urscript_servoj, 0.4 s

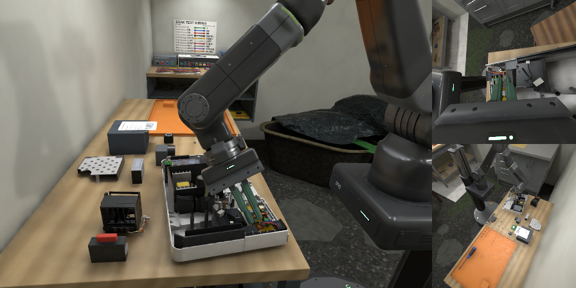R joints -11 49 85 28 73 -99, 455 121 48, -45 37 -81, 89 17 -42, 7. Torso joints 490. Camera 566 523 379, -7 -91 -41, -100 6 5
servoj([-0.1912, 0.8577, 1.4872, 0.4951, 1.2682, -1.7260])
rq_move(239)
set_torso([0.490])

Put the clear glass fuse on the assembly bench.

servoj([-0.1920, 0.8605, 1.4904, 0.4965, 1.2626, -1.7284])
rq_move(236)
